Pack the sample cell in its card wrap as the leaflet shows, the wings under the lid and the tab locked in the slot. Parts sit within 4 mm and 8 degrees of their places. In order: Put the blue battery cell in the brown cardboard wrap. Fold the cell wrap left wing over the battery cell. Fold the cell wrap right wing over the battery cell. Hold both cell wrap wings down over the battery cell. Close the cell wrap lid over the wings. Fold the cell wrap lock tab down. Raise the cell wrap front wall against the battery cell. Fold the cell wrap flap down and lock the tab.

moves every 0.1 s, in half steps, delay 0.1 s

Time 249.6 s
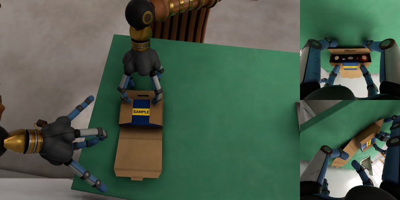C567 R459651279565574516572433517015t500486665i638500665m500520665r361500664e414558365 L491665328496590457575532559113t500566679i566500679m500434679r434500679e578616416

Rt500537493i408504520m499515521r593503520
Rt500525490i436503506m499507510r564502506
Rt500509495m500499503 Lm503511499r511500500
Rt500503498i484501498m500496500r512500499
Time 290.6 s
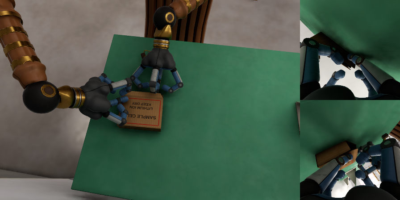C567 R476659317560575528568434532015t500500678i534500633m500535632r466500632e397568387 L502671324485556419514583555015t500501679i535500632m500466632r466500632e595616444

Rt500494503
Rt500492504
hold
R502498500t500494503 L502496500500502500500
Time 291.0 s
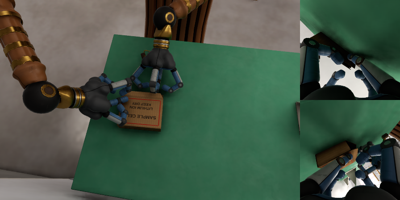C567 R476659317560575528568434532016t500499679i534500633m500535632r466500632e397568387 L502671324485556419514583555015t500501679i535500632m500466632r466500632e595616444

R502494500t500494503 L502496500500508500500t500498499
R502488500 L502496502500510500500
R502484502t500495502 L501494506
R502482502e495488495 L498492509t500497499
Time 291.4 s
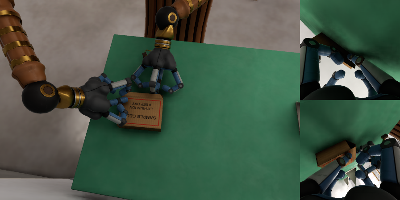C567 R476658317560575528568434532020t500495682i534500633m500535632r466500632e397567387 L502671324481557420517582554015t500501679i535500632m500466632r466500632e596616446

R502482500t500504498 L498490511
R502482498t500506497 L498488509
R502486498 L497488507t500499499
R502490498t500504498 L498492502
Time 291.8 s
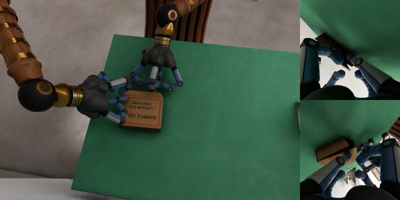C567 R476654316560575528568434532019t500497681i534500633m500535632r466500632e395565387 L501669326481556420517582554014t500500679i535500632m500466632r466500632e596616446

Rt500503498 L497494496
L499494492
L501494492
L501492492
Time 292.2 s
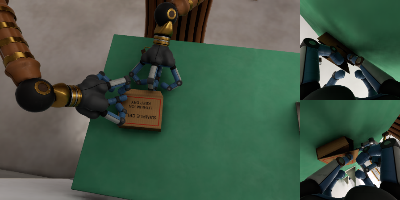C567 R476653316560575528568434532014t500502678i534500633m500535632r466500632e395564387 L500668325481557420517582554014t500500679i535500632m500466632r466500632e596616446

Rt500499501 L501492492
L501492492
Rt500498501 L501494492
L501494492t500497499
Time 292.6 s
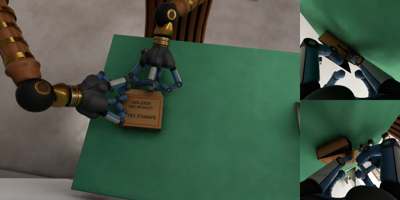C567 R476653316560575528568434532014t500502678i534500633m500535632r466500632e395565387 L500666324481557420517582554015t500501679i535500632m500466632r466500632e595616444

Rt500498501 L501496494
Rt500498501 L501496496t500496498
L502498498
hold
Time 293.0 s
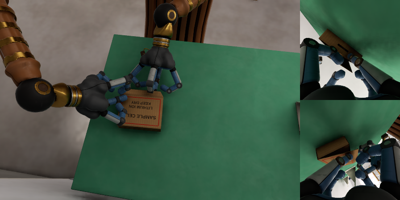C567 R476653316560575528568434532015t500500678i534500633m500535632r466500632e395565387 L499666322481557420517582554016t500501680i535500632m500466632r466500632e594616444

Lt500498498
Lt500497498
R503500504
R503502506
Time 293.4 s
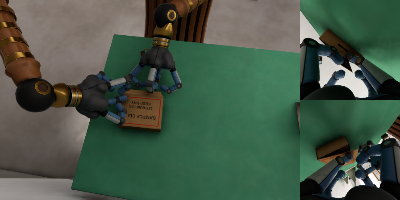C567 R476653316560575528568434532015t500500679i534500633m500535632r466500632e395565387 L499666322481557420517582554015t500501679i535500632m500466632r466500632e594616443

R503506506
R503510506
R503514508 L502500500
R501516508
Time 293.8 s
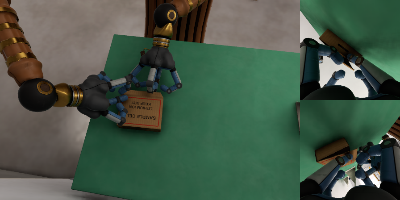C567 R476655317560575528568434532016t500500679i534500633m500535632r466500632e396565387 L499666322481557420517582554015t500500679i535500632m500466632r466500632e594616443

R501516506 L502500500
R501514506 L502502500
R503512504
R503512504
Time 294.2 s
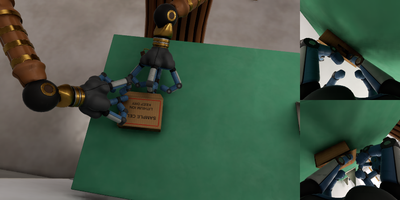C567 R476659318560575528568434532014t500501678i534500633m500535632r466500632e397567388 L499666322481557420517582554013t500499678i535500632m500466632r466500632e594616443

R502512502e505500493
R502510502t500497502 L502502500
R502508502 Lt500499499
Rt500493504
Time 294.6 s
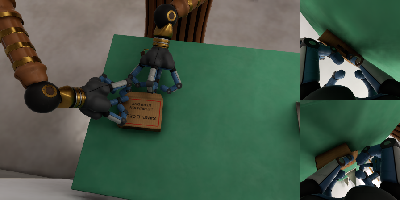C567 R475661318560575528568434532011t500505676i534500633m500535632r466500632e397568388 L499666322481556420517583554012t500498678i535500632m500466632r466500632e594616443

Rt500491505
R505502503t500490506
Rt500489506
R505504503
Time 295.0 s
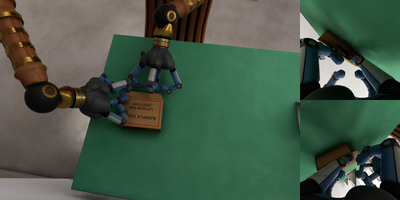C567 R475661318560575528568434532010t500505676i534500633m500535632r466500632e397568388 L499666322481556420517582554013t500499677i535500632m500466632r466500632e594616443

R505508503t500491505 Lt500500501
Rt500489506
R505510503 Lt500501501
R505510503 Lt500501501
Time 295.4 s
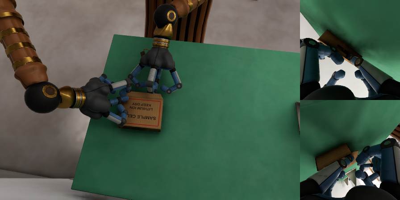C567 R475661318560575528568434532009t500506676i534500633m500535632r466500632e397568388 L499666322481556420517583554013t500499679i535500632m500466632r466500632e594616443

Rt500485507
hold
Rt500484508
Rt500480510
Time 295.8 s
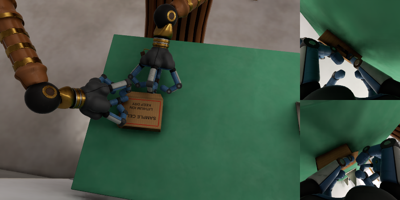C567 R475662318560575528568434532009t500507675i534500633m500535632r466500632e398568388 L499666322481556420517583554014t500500679i535500632m500466632r466500632e594616443

R505504503t500478511 Lt500501500
R505496503t500477511
R505492503t500477511
R503490504498502502500t500478510 Lt500500499
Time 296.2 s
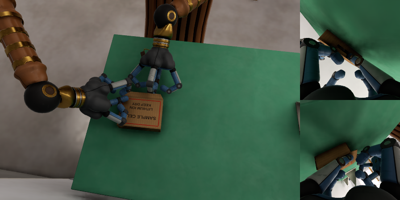C567 R476660318560575528568433532014t500501678i534500633m500535632r466500632e397568388 L499666322481556420517583554015t500501679i535500632m500466632r466500632e594616443

R501492506496506503500
R499494508494512501500t500482507
R498496513490516502500t500483506 Lt500499499
R499498516487516504500t500486505e469500550
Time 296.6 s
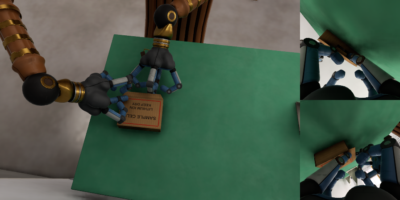C567 R476658319561576522570435530022t500493682i534500633m500535632r466500632e394568392 L499667322481556420517582554016t500502679i535500632m500466632r466500632e594617443

R500500522485518505500
R500502524485522505500 Lt500501500
R502504524487522504500t500490504 Lt500501501
R502506524487520504500t500492504
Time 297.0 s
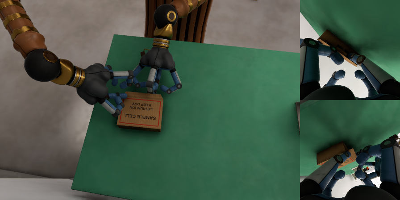C567 R475657322561579504576440526024t500491683i534500633m500535632r466500632e387568405 L499666322481556420517582554017t500502679i535500632m500466632r466500632e594616443

R504508520488516502500t500493503
R504510513492510499500t500494503 Lt500498499
R503510508496506501500t500496501 Lt500497499
Rt500498501
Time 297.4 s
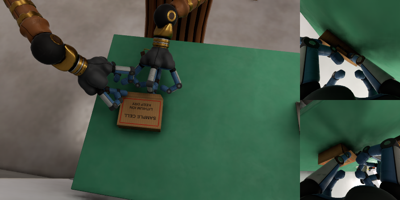C567 R476658324560580492579443523022t500493682i534500633m500535632r466500632e384571416 L499666322481556420517582554017t500503680i535500632m500466632r466500632e594616443

R503504504500500500500t500498501 Lt500496498
Rt500497502 Lt500496498
Rt500499500 Lt500496498
Lt500496498
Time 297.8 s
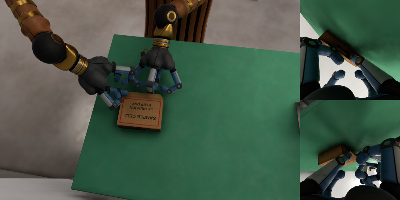C567 R475659324560580491579443522020t500496681i534500633m500535632r466500632e384571418 L500667322481557420517582554016t500501679i535500632m500466632r466500632e594616443

R504504501t500499500 L502500498t500496498
R504504501t500500501 Lt500496498
R502506502t500499501 L502502500
R502508502t500500501
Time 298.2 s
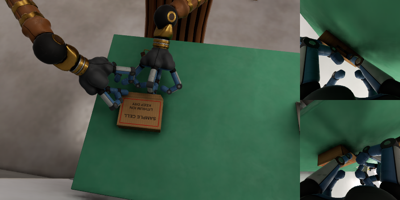C567 R476660325560580491579443522017t500498680i534500633m500535632r466500632e384572417 L500667322481557420517582554014t500500679i535500632m500466632r466500632e594616443

R505508503t500497501 L500502500
R507508503t500497502 L500502500
R506508501t500495502 L500504500t500499499
R504506501t500495502
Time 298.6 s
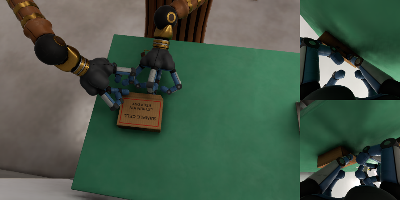C567 R476661325560580491579443522013t500502678i534500633m500535632r466500632e385572418 L500668322481556420517582554012t500498678i535500632m500466632r466500632e594616443

R504506501 L502502502
Rt500493503 Lt500501500
R505504503t500493504
Rt500494504 L502500500t500501501
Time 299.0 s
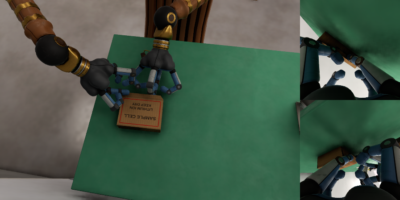C567 R476662325560580491579443522013t500503676i534500633m500535632r466500632e385573418 L499669322481556420517583554013t500499677i535500632m500466632r466500632e594616443

Rt500493504
Rt500492504
Rt500491504 Lt500501501
R502504500 L502502500
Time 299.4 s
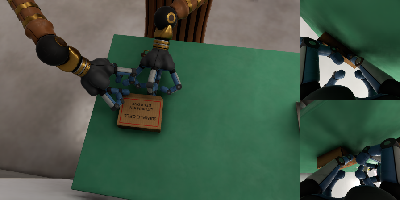C567 R476662325560580491579443522013t500502677i534500633m500535632r466500632e385573418 L499669322481556420517582554014t500500679i535500632m500466632r466500632e594616443

R502506500t500493504 L502504502
R502506500t500495504e501498492 L503504504t500501500
R502506500 L503504506500502500500
R502506498t500491505 L503502508t500500499
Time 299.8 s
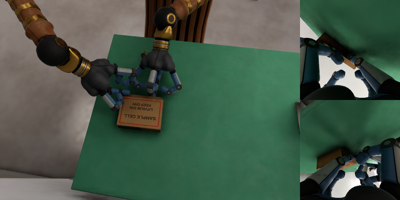C567 R476663325560580491579443522012t500503677i534500633m500535632r466500632e385573417 L500670323481556420517583554015t500501679i535500632m500466632r466500632e594616443

Rt500492504 L504500511500502502500
R502504498t500491504 L505500517500504502500
Rt500491504 L504498522502504502500
L502494524
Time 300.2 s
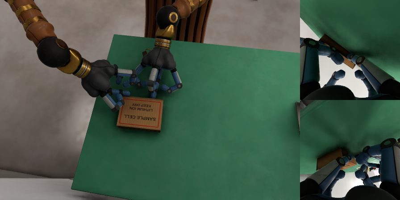C567 R476664324560580491579443522015t500501678i534500633m500535632r466500632e385573417 L500670325479557420518582554015t500500678i535500632m500466632r466500632e596616446

L500490520500502502500
L496486513502504502500
L493482505502504502500
L490480502502504502500
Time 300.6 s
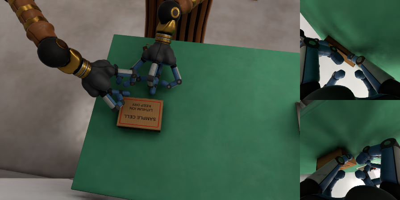C567 R476664325560580491579443522017t500499679i534500633m500535632r466500632e385573416 L499667329476558422518582555015t500500678i535500632m500466632r466500632e597615448

L488484500502504502500
Rt500495503 L491486498500504502500
L495490495500502502500
L495494493502500502500
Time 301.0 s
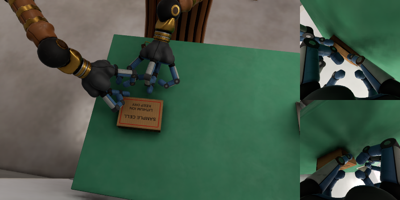C567 R476664324560580491579443522017t500499680i534500633m500535632r466500632e386573416 L497664329474558423518581555015t500500678i535500632m500466632r466500632e597616447

Rt500494503 L497496492502500502500
Rt500496502
L502498500
Rt500498501
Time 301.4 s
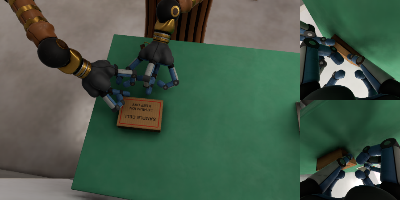C567 R476664324560580492579443522016t500499680i534500633m500535632r466500632e386573416 L496664327473559424518581556015t500500678i535500632m500466632r466500632e596616446

Rt500498500
Rt500498500 L502500498
Rt500496501 L501502494
Rt500495502 L501502492
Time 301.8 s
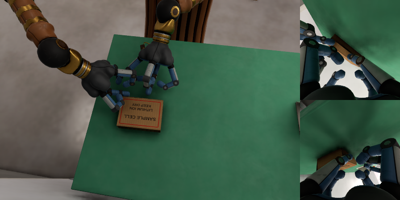C567 R476664324560580491579443522016t500500679i534500633m500535632r466500632e385573416 L496664327473559424518581556015t500500678i535500632m500466632r466500632e596616446

R502496500t500496502 L502502489
L502500491
L501500494
Rt500497502
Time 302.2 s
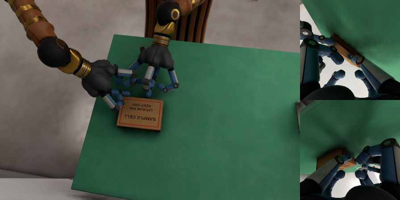C567 R476664325560580492579443522017t500498679i534500633m500535632r466500632e385573416 L496665325473559424518581556015t500500678i535500632m500466632r466500632e595616444

L502500500
Lt500499500
Rt500498501
Lt500499500
Rt500499501 L502500500
Rt500499501 L504504497
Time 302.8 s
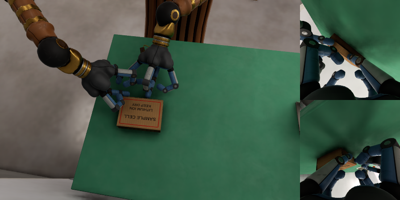C567 R476664325560580491579443522017t500499679i534500633m500535632r466500632e385573416 L496665324473559424518581556014t500500678i535500632m500466632r466500632e595616444

R500496500 L503504495t500501501
L503502495
R502496500t500501499 L503502495
Rt500502499 L501500496
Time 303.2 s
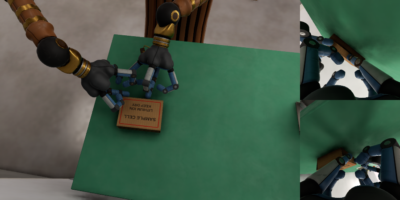C567 R476663324560580491579443522017t500498680i534500633m500535632r466500632e385573417 L496665324473559424518581556012t500498678i535500632m500466632r466500632e595616444

R502496502 L501498496
R502496502 L501498496
R502496502 L501498496t500503501
R502496502 L501496496t500503501
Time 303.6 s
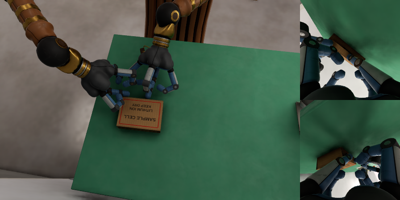C567 R476663324560580491579443522016t500500679i534500633m500535632r466500632e385573416 L496665324473559424518581556012t500498678i535500632m500466632r466500632e595616443

Lt500504501
Lt500503501
hold
Lt500501501
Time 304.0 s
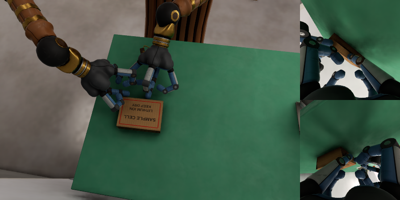C567 R476662324560580491579443522015t500500679i534500633m500535632r466500632e385572417 L496665323473559424518581556015t500501679i535500632m500466632r466500632e595617443

hold
R502496502
R502490502
R502486502
R504484499
R503484493 L502498498
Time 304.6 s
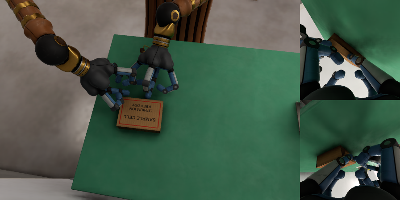C567 R476660324560580491579443522015t500500679i534500633m500535632r466500632e385572417 L496665323473559424518581556015t500500679i535500632m500466632r466500632e595616443

R502486489
R499488486 L502498498
R501492484
R501496484 L502498498
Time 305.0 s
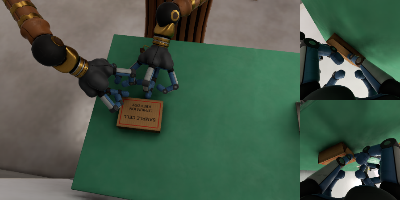C567 R476658321560580491579443522015t500500679i534500633m500535632r466500632e384571415 L496664323473559424518581556015t500501679i535500632m500466632r466500632e595617443

R501500484 Lt500499500
R500500490 Lt500499500
R502500498
hold
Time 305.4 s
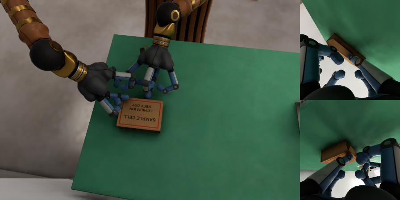C567 R476658318560580491579443522015t500500679i534500633m500535632r466500632e385571412 L496664323473559424518581556015t500501679i535500632m500466632r466500632e595617443

Lt500501500
hold
L502498498
Lt500499500
hold
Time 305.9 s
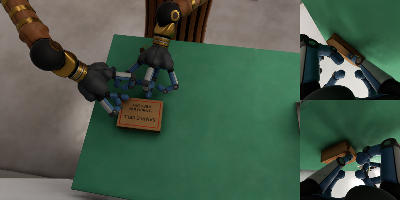C567 R476658318560580491579443522015t500500679i534500633m500535632r466500632e386571412 L495664323473559424518581556016t500502679i535500632m500466632r466500632e595617443

L502496500t500498499
hold
L502496498
hold
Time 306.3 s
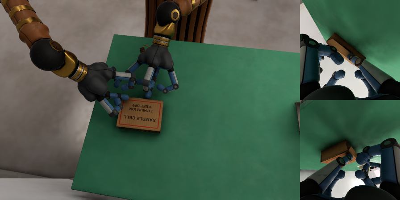C567 R476658318560580491579443522015t500500679i534500633m500535632r466500632e386571412 L496664323473559424518581556015t500500679i535500632m500466632r466500632e595616443

hold
R502498500
hold
hold
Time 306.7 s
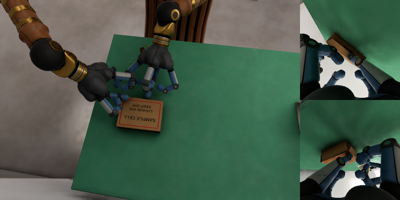C567 R476658318560580491579443522015t500500679i534500633m500535632r466500632e386571412 L496664323473559424518581556015t500500679i535500632m500466632r466500632e595616443

L502500498
L502504500
L502506500t500500499
L502506500
L502508502
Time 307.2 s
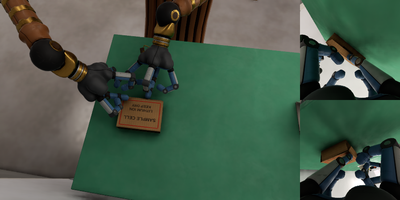C567 R476658318560580491579443522015t500500679i534500633m500535632r466500632e386571412 L496665323473559424518581556012t500498678i535500632m500466632r466500632e595616443

L502508502t500501500
L503508504t500501500
Lt500502501
Lt500503502
